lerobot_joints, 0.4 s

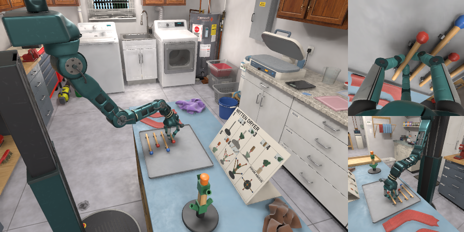R joints -10 22 70 -21 -57 -147, 563 56 31, 0 0 -100, -96 29 0, 19, tips 0 -11 153, 18 11 152, -18 11 153. Torso joints 806. Base. Camera 7 -872 834, 45 73 -52, 85 -52 1
{"j1.pos": -10.5, "j2.pos": 21.9, "j3.pos": 70.1, "j4.pos": -20.6, "j5.pos": -57.1, "j6.pos": -146.9, "grip.pos": 13, "thumb_x.pos": 0.0, "thumb_y.pos": -10.7, "thumb_z.pos": 153.1, "index_x.pos": 18.4, "index_y.pos": 10.6, "index_z.pos": 152.1, "middle_x.pos": -18.4, "middle_y.pos": 10.6, "middle_z.pos": 152.9, "t1.pos": 806.5, "forward.pos": 0.0, "left.pos": 0.0, "turn_left.pos": 0.0}

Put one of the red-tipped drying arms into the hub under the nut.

{"j1.pos": -10.4, "j2.pos": 21.8, "j3.pos": 71.0, "j4.pos": -20.4, "j5.pos": -57.8, "j6.pos": -147.3, "grip.pos": 3, "thumb_x.pos": 0.0, "thumb_y.pos": 7.5, "thumb_z.pos": 142.6, "index_x.pos": 15.0, "index_y.pos": 8.4, "index_z.pos": 150.7, "middle_x.pos": -14.3, "middle_y.pos": 8.6, "middle_z.pos": 151.4, "t1.pos": 806.5, "forward.pos": 0.0, "left.pos": 0.0, "turn_left.pos": 0.0}
